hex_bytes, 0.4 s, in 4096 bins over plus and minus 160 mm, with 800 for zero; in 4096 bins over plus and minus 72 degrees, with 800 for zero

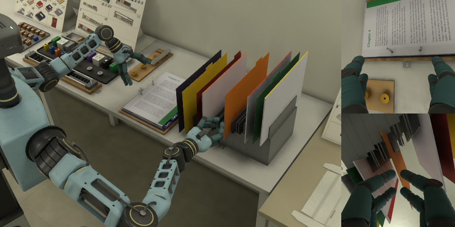R 89 1024 1056, 66 9 74, -67 -36 64, 7, tips 19 -12 131, 19 11 131, -19 11 131, -19 -11 131. L -220 1116 1509, 53 84 -15, -60 24 -76, 112, tips 19 66 131, 19 -66 131, -19 -66 131, -19 66 131. Base. Camera 1211, -5 67 74, 100 7 0

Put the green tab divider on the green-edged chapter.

53A47983B7A7798657EFE800800800800800800800800800800800800804800801800800800000800800800800800800800800800800800800800800800
